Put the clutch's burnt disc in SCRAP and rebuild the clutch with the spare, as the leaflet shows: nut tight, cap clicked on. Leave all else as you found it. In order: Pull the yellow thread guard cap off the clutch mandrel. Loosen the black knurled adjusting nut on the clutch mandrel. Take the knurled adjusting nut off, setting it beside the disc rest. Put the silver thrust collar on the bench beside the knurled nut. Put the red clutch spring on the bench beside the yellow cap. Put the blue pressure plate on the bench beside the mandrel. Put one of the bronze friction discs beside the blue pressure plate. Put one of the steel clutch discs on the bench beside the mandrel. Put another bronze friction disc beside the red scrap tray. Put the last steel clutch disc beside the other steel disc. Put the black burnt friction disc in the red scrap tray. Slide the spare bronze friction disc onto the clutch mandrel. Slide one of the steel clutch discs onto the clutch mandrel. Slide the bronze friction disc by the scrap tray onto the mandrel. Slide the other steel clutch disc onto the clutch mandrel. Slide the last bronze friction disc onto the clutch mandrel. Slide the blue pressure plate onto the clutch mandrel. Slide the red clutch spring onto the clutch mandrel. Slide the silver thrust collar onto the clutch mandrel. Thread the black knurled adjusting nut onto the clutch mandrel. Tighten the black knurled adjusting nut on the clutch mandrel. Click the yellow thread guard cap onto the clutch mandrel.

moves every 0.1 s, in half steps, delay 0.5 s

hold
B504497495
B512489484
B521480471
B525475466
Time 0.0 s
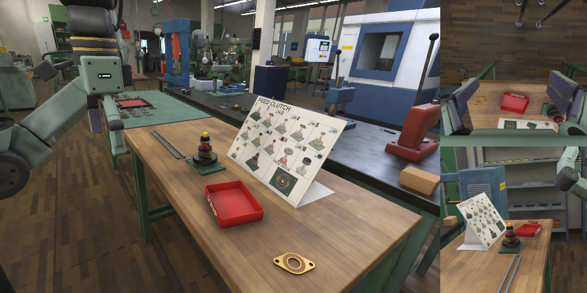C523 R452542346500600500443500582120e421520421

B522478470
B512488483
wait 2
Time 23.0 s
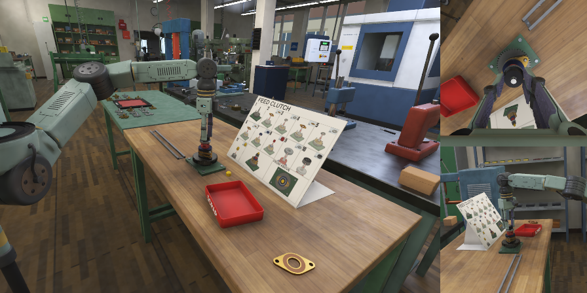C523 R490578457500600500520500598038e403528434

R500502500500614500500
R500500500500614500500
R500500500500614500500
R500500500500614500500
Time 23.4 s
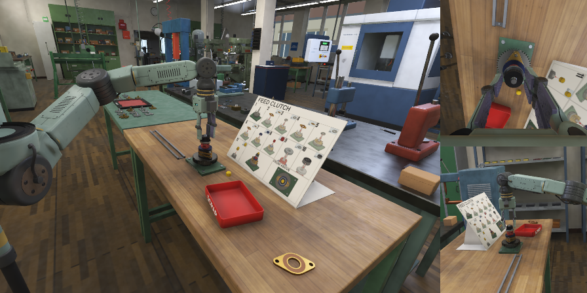C523 R489578457500600500581500558042e403533436

R500502500500614500500
R502500499500614500500
R500500500500616500500
R500500500500616500500
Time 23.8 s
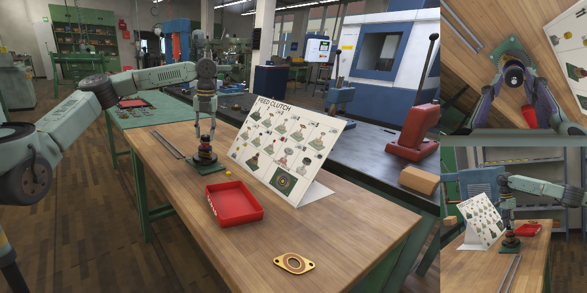C523 R489578457500600500598500480042e404537437

R500500500500612500500e498496499
R500502500500614500500
R500500500499612498500
R500500500499614498500
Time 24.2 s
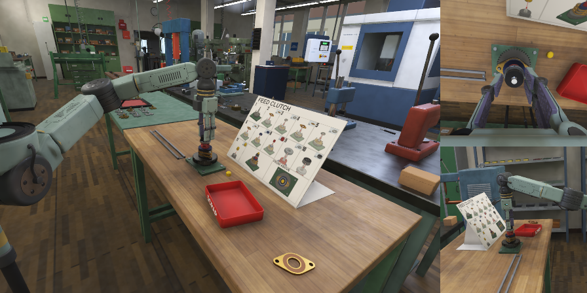C523 R489578457500600500552500415042e404541439

R500500500500614500500e497490497
R500500500502614499500
R500498500500614500500
R500502500500614500500
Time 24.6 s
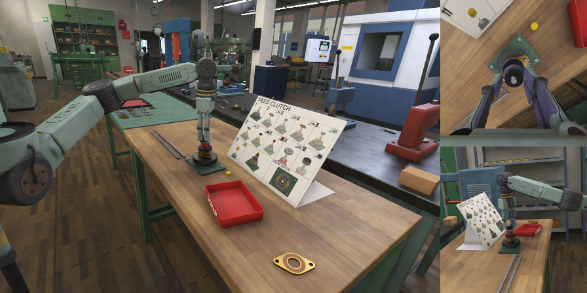C523 R489578457500600500472500404042e405541439

R502502499500614500500e499494498
R500500500500614500500e496484495
R500498500500612500500
R500500500500608500500
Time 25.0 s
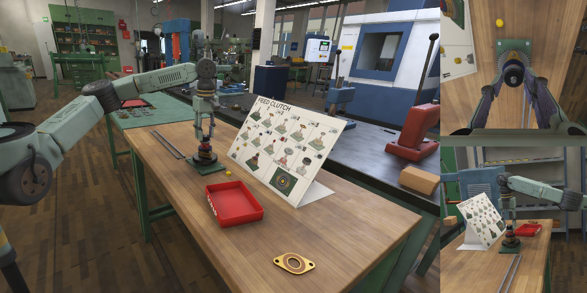C523 R489578457500600500411500455042e404541439

R500500500500570500500
hold
hold
hold
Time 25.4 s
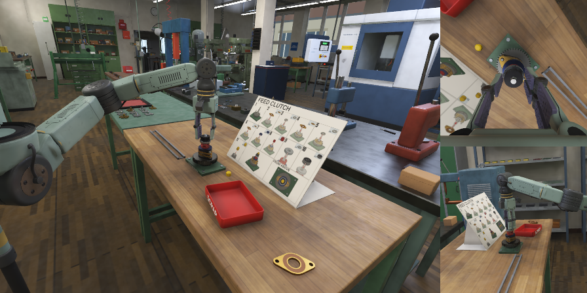C523 R489578457500600500406500535042e404541439

hold
hold
R500502500
hold
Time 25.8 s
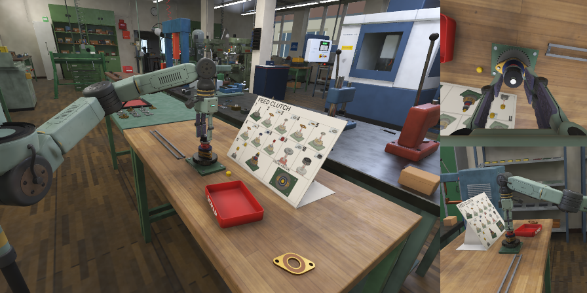C523 R489578457500600500436500576042e405543439

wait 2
R500500500500484500486
R500500500500464500500
R500500500500432500500
R501500502500404500500
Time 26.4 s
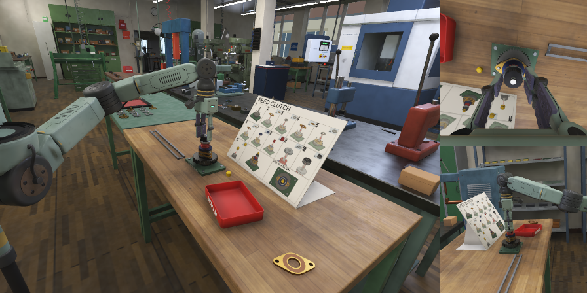C523 R489578457500600500435500576042e405543439

R501498502500390500500
R499498502500388500500
R499498502500384500490
R499498502501384502500
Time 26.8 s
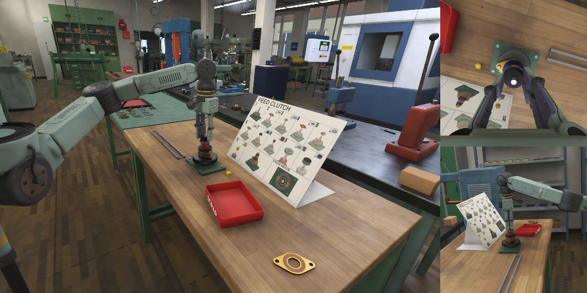C523 R490578457500600500423500564035e405542439

R498498501501386502500
R498498501501388502500
R498498501501386502500
R498498501500386500500
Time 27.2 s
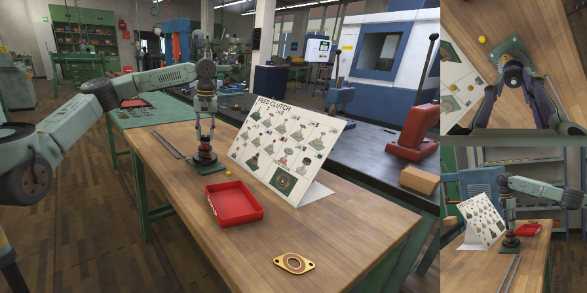C523 R490578457500600499400500490034e404540438

R498498501500386500500
R498498501501386502500
R498498501499386502500e501492496
R498498501498388501500
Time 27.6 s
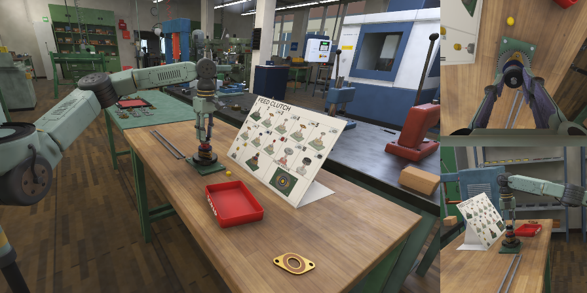C523 R490578457500600500439500420034e403536437

R498498501500388500500e501502502
R500498500500386500500e501506504
R500498500500384500500
R500498500500386500500e499496498
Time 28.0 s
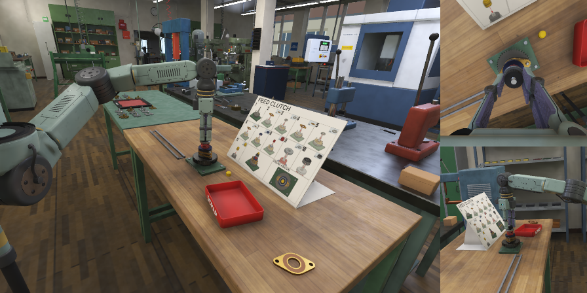C523 R490578457500600500518500402034e403532435

R500498500500386500500e500502500
R500498500500388500500
R500498500500388500500e500502500
R500498500500386500500
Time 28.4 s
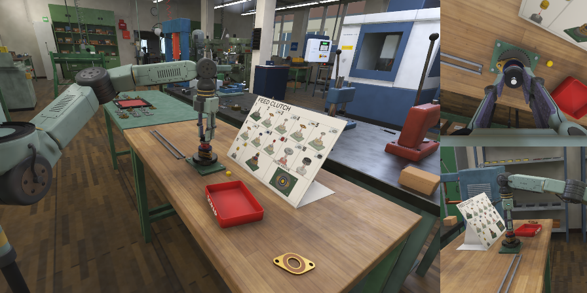C523 R489578457500600500584500445034e403532435

R500498500500388500500e499494496
R500498500500384500500e501504502
R500498500500384500500
R500498500500394500500
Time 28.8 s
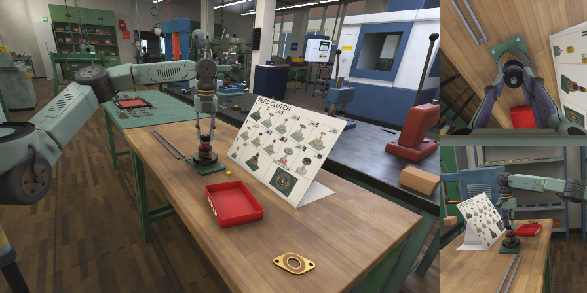C523 R489578457500600500597500524034e403531435

R501498502500432500500
R501498502500472500500
hold
hold
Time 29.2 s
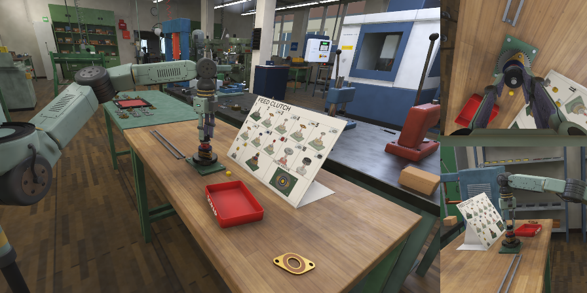C523 R489578457500600500548500588034e403531435

R500500500
hold
hold
hold
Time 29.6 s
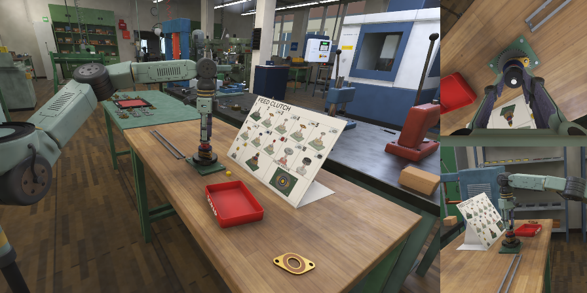C523 R489578457500600500509500600034e403529434

R501498502500516500510
R499498502500538500508
R499498502500570500500
R500500500500598500500
R502502499500610500500
R500502500500614500500
R500500500500614500500
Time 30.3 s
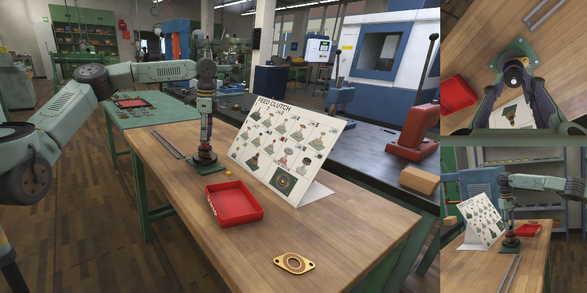C523 R489578457500600500517500599037e403529434

R500500500500616500500
R499500498500616500500
R500500500500616500500
R500500500500614500500
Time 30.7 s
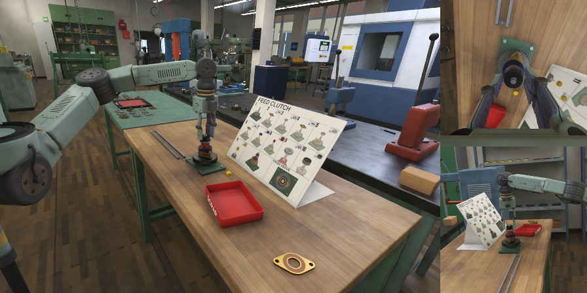C523 R489578457500600500576500565042e403532436

R500500500500614500500
R500502500500616500500
R500500500500616500500
R500502500500614500500
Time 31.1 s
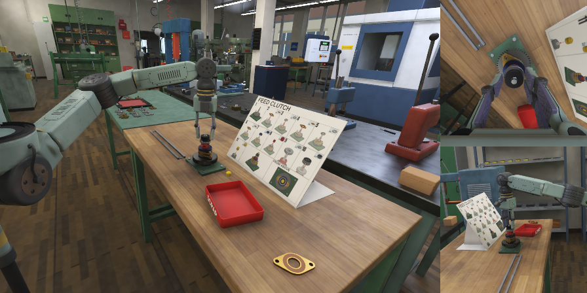C523 R489578457500600500599500488042e403536437

R502500499500614500500e500504500
R502500499500616500500e499496498
R500500500500614500500
R500500500500614500500
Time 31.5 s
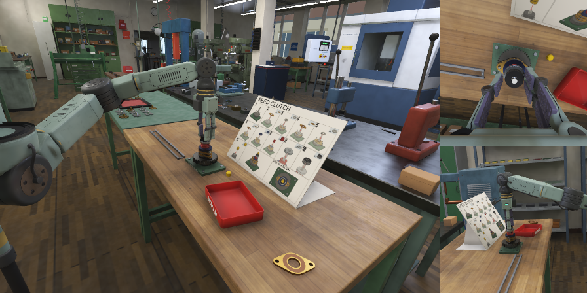C523 R489578457500600500559500419042e404540438

R500500500499614498500
R500500500500614500500e495490497
R498500501500616500500
R500498500500614500500
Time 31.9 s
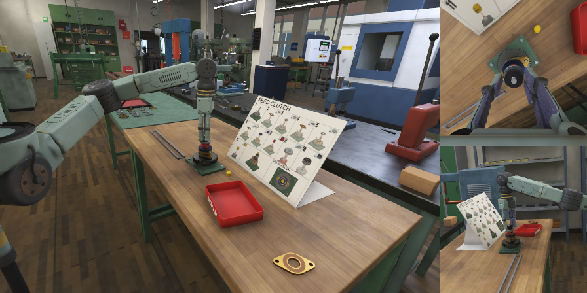C523 R489578457500600500481500402042e405541439

R500502500500612500500
R500502500500612500500e497492497
R500500500500616500500
R500498500500612500500
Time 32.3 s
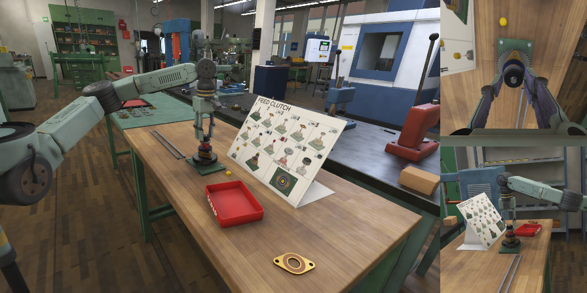C523 R489578457500600500415500448042e404542439

R502500499500606500500
R500502500500568500500
R500500500500526500500
hold
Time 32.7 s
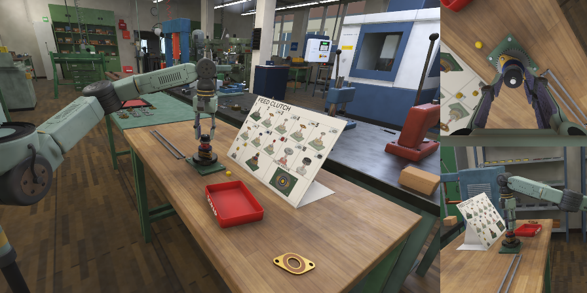C523 R489578457500600500404500527042e404542439

hold
R500500500500484500486
R500500500500464500500
R498498501500430500500
